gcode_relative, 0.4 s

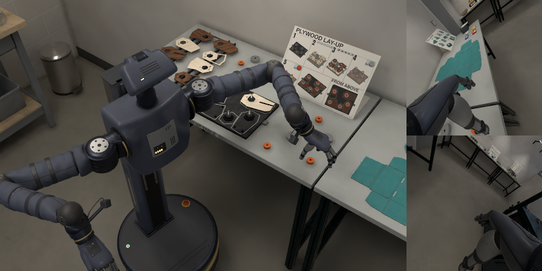R 378 -421 156, 0 0 -100, 100 0 0, 96, tips 15 -12 123, 21 106 124, 4 106 125, -13 107 122, -28 104 102. L 520 407 124, 0 0 -100, -88 -48 -1, 93, tips 15 7 124, 24 -100 125, 7 -101 126, -10 -41 66, -21 -39 60. Base. Camera 1055 -558 1351, -54 43 -72, 66 75 -4

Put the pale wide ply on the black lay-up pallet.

T1 G91 G1 X1.3 Y1.1 Z-0.2
T2 G91 G1 X-0.7 Y1.8 Z-0.2 A0.0 B0.0 C0.0 S92.9
M100 (base) -26.4 0.5 -1.7
